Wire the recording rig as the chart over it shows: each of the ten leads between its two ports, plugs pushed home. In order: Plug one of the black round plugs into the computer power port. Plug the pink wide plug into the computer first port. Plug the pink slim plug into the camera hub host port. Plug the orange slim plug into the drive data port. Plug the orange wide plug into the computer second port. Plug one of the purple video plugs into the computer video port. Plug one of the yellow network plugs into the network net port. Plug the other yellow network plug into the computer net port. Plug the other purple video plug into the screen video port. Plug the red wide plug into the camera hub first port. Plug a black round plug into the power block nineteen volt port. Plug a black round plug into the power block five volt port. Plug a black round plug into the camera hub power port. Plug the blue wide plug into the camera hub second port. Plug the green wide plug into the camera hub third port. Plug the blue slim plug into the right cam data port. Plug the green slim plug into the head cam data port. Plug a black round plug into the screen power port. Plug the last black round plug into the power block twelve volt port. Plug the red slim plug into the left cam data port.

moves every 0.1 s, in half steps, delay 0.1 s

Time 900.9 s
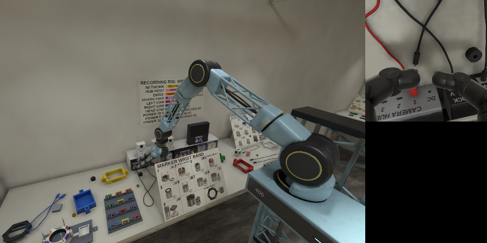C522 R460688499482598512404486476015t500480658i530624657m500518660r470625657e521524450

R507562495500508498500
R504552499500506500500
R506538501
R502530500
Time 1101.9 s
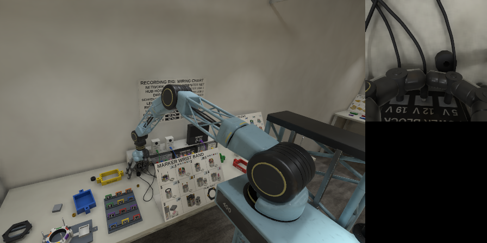C522 R432701502501600498412500453000t500488658i530595676m500508660r470594677e491551446

R494494507513494507500r500501499
R494490507514492509500i500498500m500479486
R494490507512494509500t500514491r500499500
R494490509
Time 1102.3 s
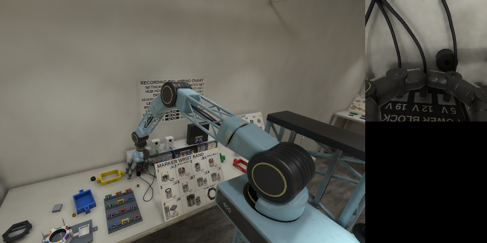C522 R432701503497600506414500449000t500488659i530596676m500508661r470595676e491547445

R492492510
R492492510
R492492510
hold
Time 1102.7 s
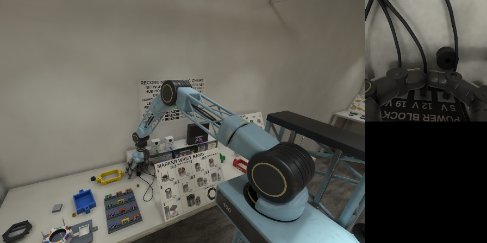C522 R432701503495600508414500449000t500488659i530595676m500508661r470595676e491546444

R492492509
R492492510
hold
R492492510
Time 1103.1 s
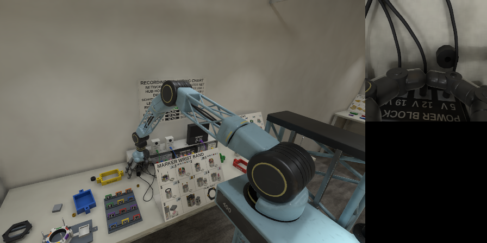C522 R431701504495600508414500449000t500488659i530595676m500508661r470595676e491546444

hold
hold
R494492507504498501500
R495490503504498499500m500479485
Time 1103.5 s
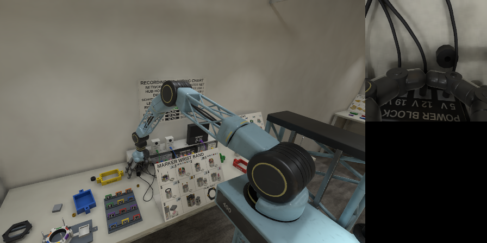C522 R431701504495600508414500449000t500488659i530595676m500508661r470595676e491546444

R496490501t500509493i500508497m500485490r500508496
R498490500t500500497i500519490m500499496r500517491
R500488500502500500500t500493499i500523486m500508499r500523487
R500486498t500493499i500521485m500510500r500517489
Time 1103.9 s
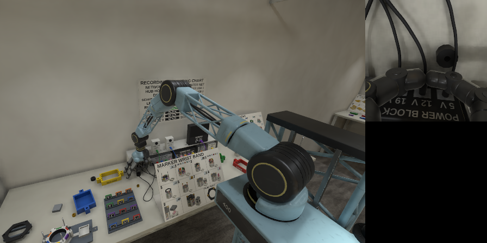C522 R431700504496600509414501448000t500487659i530603672m500508661r470603672e490545443

R502482492500500502500t500493500m500510501r500509494
R506478489t500496500m500504501r500509493
R508466490500500502500t500499500m500501500
R509454486500502502500
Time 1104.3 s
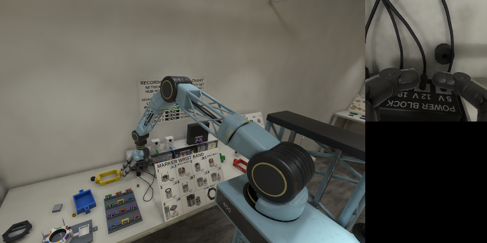C522 R432696503495599509414501448015t500480658i530624658m500518660r470621660e491541443

R528436482500512502500
R551420480500524502500
R574420479500534502500
R591434475498542502500
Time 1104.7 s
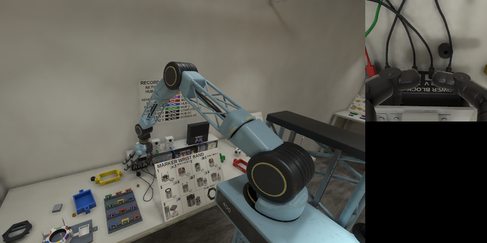C522 R438683499494599510410499456014t500480658i530624657m500518660r470623658e495526439

R604452473500550502500
R614462473500554500500
R618468476500558500500
R616470486500560502500
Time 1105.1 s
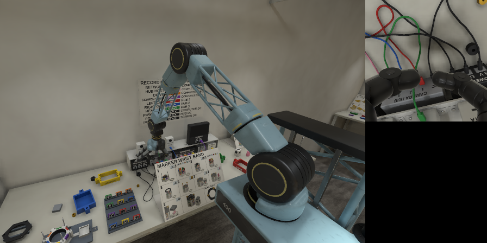C522 R463671493496599513400497496014t500480658i530624657m500518660r470623658e501508433

R613476496502564502500
R613480506502566500500
R609488517502568500500
R606494529502568500500
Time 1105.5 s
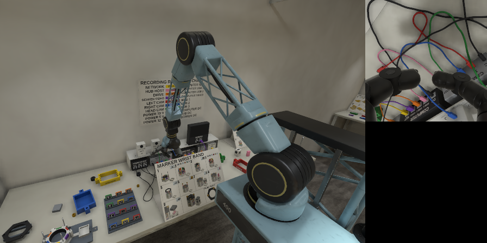C522 R487666493500599515410494543014t500480658i530624657m500518660r470623658e507498428

R602504540502566498500
R595514545502564498500
R581536544502558498500
R567556541502548498500
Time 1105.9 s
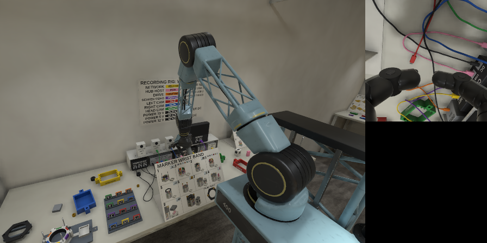C522 R508668502507599515441492580014t500480658i530624657m500518660r470623658e509499431

R550582533502536498500
R534594524502526498500
R518566512502514500500
R505522503
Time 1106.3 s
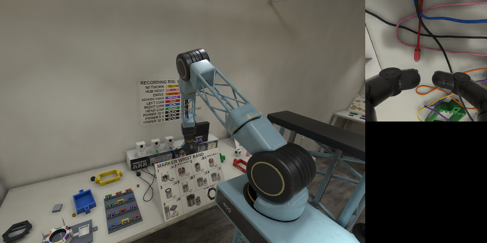C522 R518685508512599513463492593014t500480658i530624657m500518660r470623658e507514441

R500498498
hold
hold
hold
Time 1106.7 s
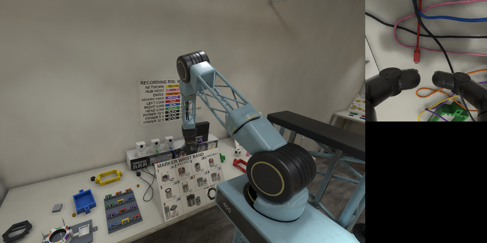C522 R518686508511598513464492593014t500480658i530624657m500518660r470623658e507517443

R497526495498496498500
R493552492497494497500
R493562492496494499500
R497550497500494500500
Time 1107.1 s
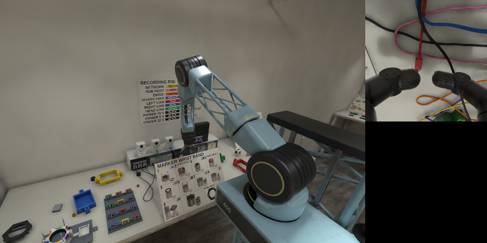C522 R518691507512599512462493592014t500480658i530624657m500518660r470623658e506521445

R501540496
R501534496
R500526500
R500518500
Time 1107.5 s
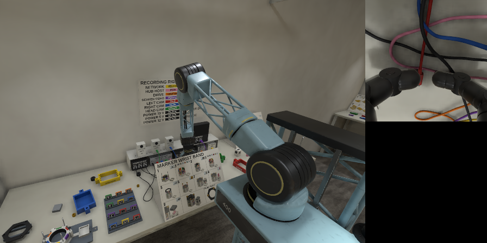C522 R517701507512599512459494591014t500480658i530624657m500518660r470623658e505529448

R500512498
R500510498
R502506500
R500502500
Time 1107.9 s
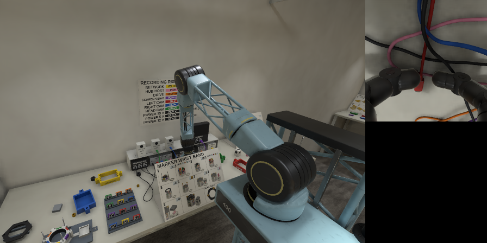C522 R517705507512599512459494591014t500480658i530624657m500518660r470623658e505531449

hold
Rt500502500m500498500
Rt500506500m500495500
Rm500495500
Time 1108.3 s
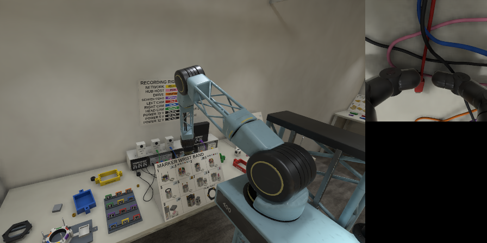C522 R517705507512599512459493591014t500480658i530624657m500518660r470623658e505531449

Rm500495500
Rt500504500m500494500
Rt500504500m500495500
Rt500504500m500494500
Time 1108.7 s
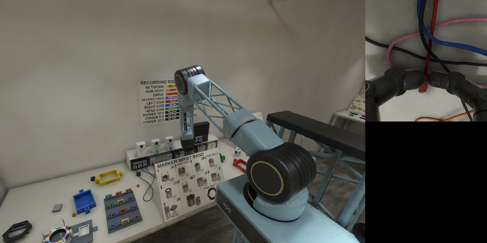C522 R517705507512599512459493591001t500487658i530624657m500510661r470623658e505531449

Rt500501499m500498499
Rt500502498i500499501m500495497r500501499
Rt500503498i500493506m500493496r500497503
Rr500493506
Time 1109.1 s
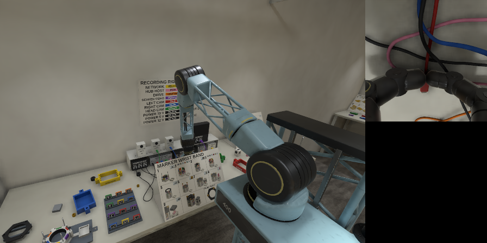C522 R517705507512599512459493591000t500487658i530624657m500509661r470623659e505531449

R500498500t500504498i500492506r500492507
R500496500i500492506r500492506
Ri500492506
R502498498i500492505r500496503
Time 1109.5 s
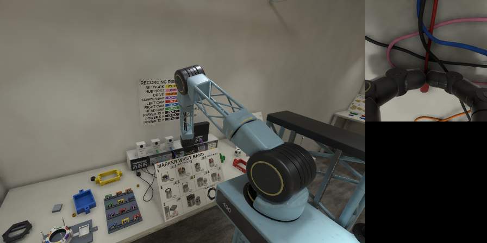C522 R517704507512599512459493591000t500487659i530615665m500509661r470613666e505531449

R502490498i500492505r500495503
R502480500i500492505
R500470500i500492504
R500464498i500494503r500496502
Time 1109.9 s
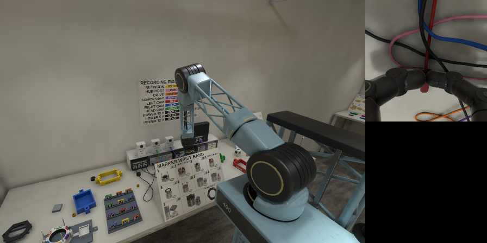C522 R518701507512599512459493591000t500487659i530605671m500509661r470608670e505529449

R500464498r500495503
R500468500r500495503
R500480500r500496502
hold
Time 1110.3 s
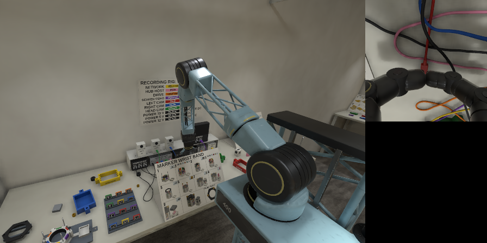C522 R518694506512599512459493591000t500488658i530600673m500507660r470603673e506523446

hold
Rr500499500
R500502500498500500500
R495520503496500499500t500500499i500506497m500499498r500506497
R493538505496500499500t500495499i500517490m500505499r500517489
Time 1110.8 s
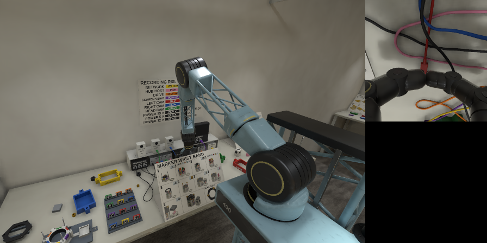C522 R518694506512599512459494591000t500488658i530600673m500507660r470600674e506523446

R495542503t500492500i500519487m500509500r500519487
R500534502i500515489m500509500r500517487
R502524500500500500500i500510492m500506501r500509493
R500518500r500505496
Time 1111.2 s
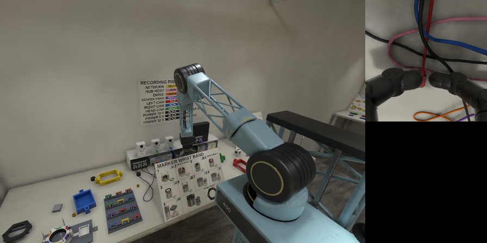C522 R517701507512599510459496591007t500483658i530617663m500514660r470617663e505530448

R498514500r500503498
R500512498
hold
R500502500
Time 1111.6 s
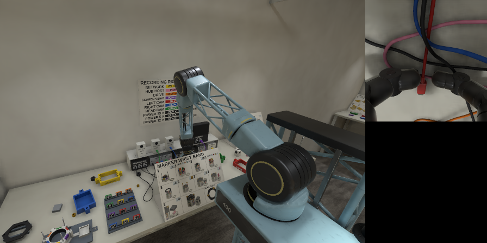C522 R517705507512599510459496591013t500481658i530625657m500517660r470625656e504533450

Rt500502501m500498500
Rt500505500m500495500
Rm500495500
R500502500t500504500m500495500
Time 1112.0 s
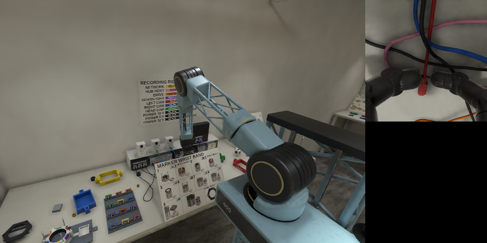C522 R517705507512599510459496591010t500482658i530625657m500516660r470625656e504533450

Rt500504500m500495500
Rm500495500
Rt500504500m500495499
Rt500504500m500495500
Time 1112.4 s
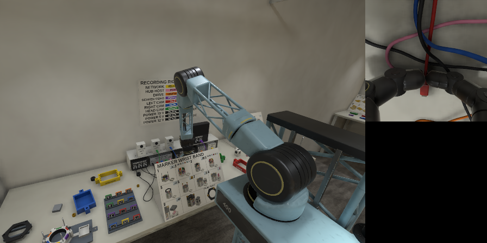C522 R517706507512599510459496591000t500486658i530625657m500510660r470625656e504533450

Rt500499500m500494500
R500500500t500501499m500497498r500499501
R500500500t500504498i500496504m500494496r500495504
Ri500492507m500494496r500492507
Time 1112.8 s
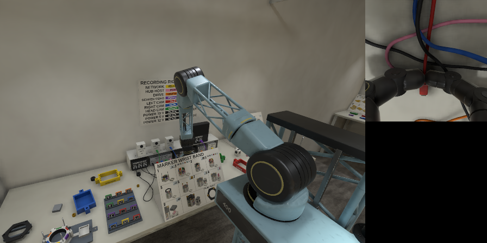C522 R517705508512599510459496591000t500486658i530625657m500507661r470625657e504533450

R500498500t500503498i500492507m500495497r500493506
R500492500t500503499m500496498r500493506
R502482500r500497502
R500472500
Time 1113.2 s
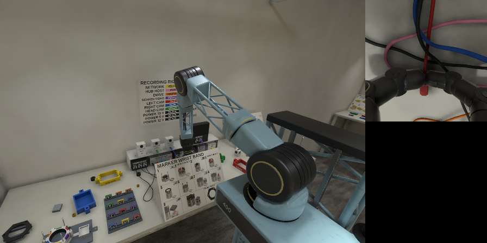C522 R517704508512599510459496591000t500487658i530616664m500508661r470616664e505533449

R498466500
R498462500
R500464500m500495497
R502478500
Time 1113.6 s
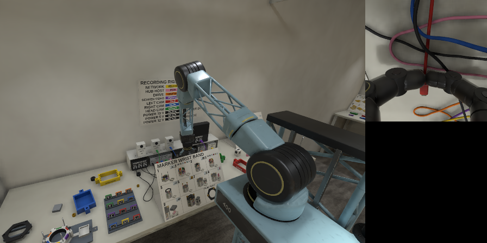C522 R516697507512599510459496591000t500487658i530616665m500508661r470611668e505527447

hold
Rt500503498r500504497
Ri500499500
R503498495t500504498m500494496
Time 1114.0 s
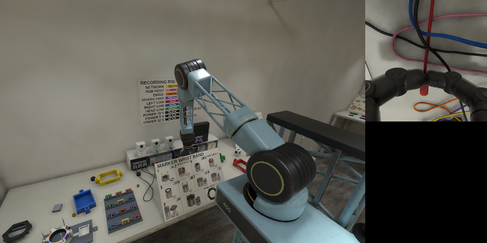C522 R517695508512599510459496591000t500487658i530616665m500508661r470611668e505525446

R512494474498502498500t500506497i500498502m500491495r500502499
R521490451497504497500t500507496i500492505m500489493r500499500
R519484441496504499500r500498501
R510480443496502499500i500492505r500496503
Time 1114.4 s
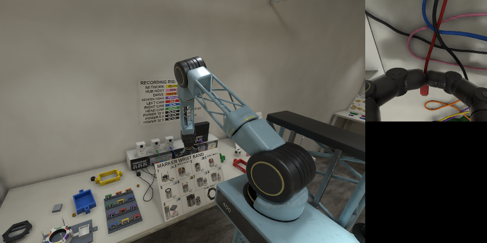C522 R520694501514599508461498592000t500487658i530610668m500508661r470611668e505522445

R493476447497500497500t500507496i500492505m500488493r500492505
R471470453497496497500i500492505m500488492r500494504
R451462459497488497500t500508495i500494503m500487492r500498501
R433458467498482500500r500498501
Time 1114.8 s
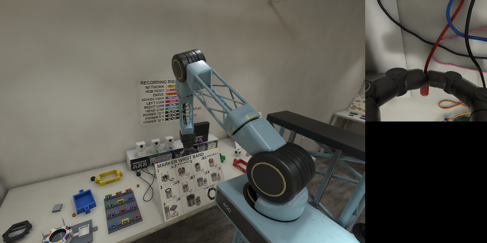C522 R516688490514599507459500591000t500487658i530600674m500508661r470605672e502515439

R422460471498478500500
R415462476500474498500i500497501r500498501
R414466480502468498500r500498501
R412468483504466501500i500497501r500498501
